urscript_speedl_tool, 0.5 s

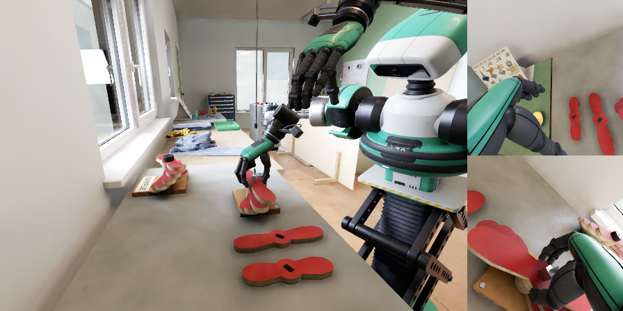R 57 284 657, -1 100 2, -97 -1 -25, 45, tips 16 13 124, 24 72 125, 6 73 125, -10 43 56, -22 42 51. L 154 30 443, 0 100 0, 84 0 55, 96, tips 15 12 123, 21 -106 124, 4 -106 125, -13 -107 122, -28 -104 102. Base. Camera 362, -1 29 96, 100 2 0

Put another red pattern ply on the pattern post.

speedl(in_tool([-0.001, 0.002, -0.003, 0.00, 0.00, 0.00]), a=5) # right
rq_move(122) # right
set_thumb([-0.003, -0.050, 0.007]) # right
set_index([0.003, 0.024, 0.004]) # right
set_middle([0.001, 0.031, 0.008]) # right
set_ring([0.000, 0.000, 0.000]) # right
set_little([0.000, 0.000, 0.000]) # right
speedl(in_tool([0.000, 0.000, 0.000, 0.00, 0.00, 0.00]), a=5) # left
rq_move(0) # left
set_thumb([0.000, 0.000, 0.000]) # left
set_index([0.000, 0.000, 0.000]) # left
set_middle([0.000, 0.000, 0.000]) # left
set_ring([0.000, 0.000, 0.000]) # left
set_little([0.000, 0.000, 0.000]) # left
set_base([0.000, 0.000, 0.000])
